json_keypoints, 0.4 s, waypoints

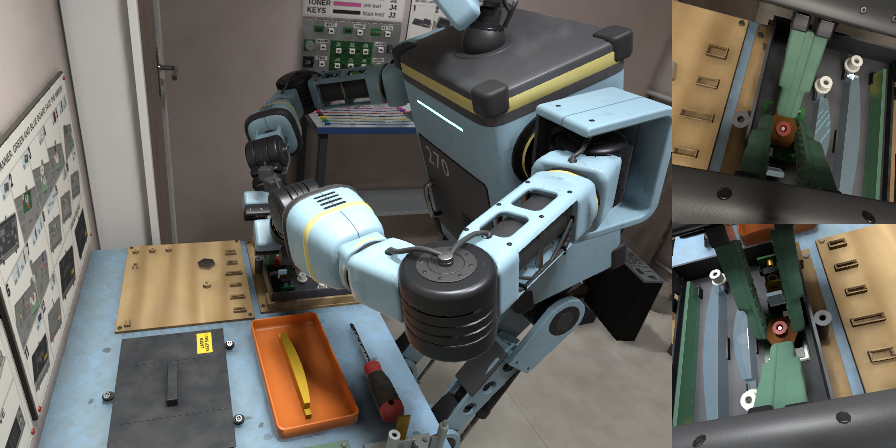R 428 -39 879, 2 73 -68, 100 -2 0, 0. L 429 -6 890, -2 -59 -81, -100 2 0, 22. Base. Camera 599 758 1399, -30 -82 -48, -95 29 9
{"right": {"points": [426.1, -126.5, 961.1, 418.2, -38.8, 878.9, 438.2, -39.2, 879.0]}, "left": {"points": [431.4, 64.0, 987.6, 408.6, -5.8, 890.5, 450.3, -6.8, 890.4]}, "base": [0.0, 0.0, 0.000]}

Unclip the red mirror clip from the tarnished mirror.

{"right": {"points": [426.0, -125.4, 958.4, 418.0, -38.5, 875.4, 438.0, -39.0, 875.4]}, "left": {"points": [431.0, 63.8, 991.8, 419.5, -6.2, 894.5, 439.5, -6.4, 894.4]}, "base": [0.5, -0.6, 0.001]}
